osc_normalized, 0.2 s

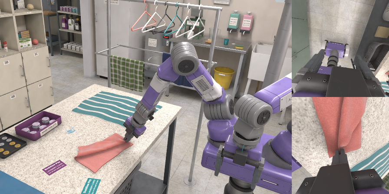R 174 -553 29, -6 -43 -90, -14 -89 43, 4. L 428 -38 232, 0 0 -100, 0 -100 0, 94. Camera 1076 -40 756, -82 -39 -43, -45 89 5

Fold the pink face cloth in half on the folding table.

[-0.007, -0.001, -0.006, 0.000, -0.002, 0.012, 1.00, 0.000, 0.000, 0.000, 0.000, 0.000, 0.000, -1.00]
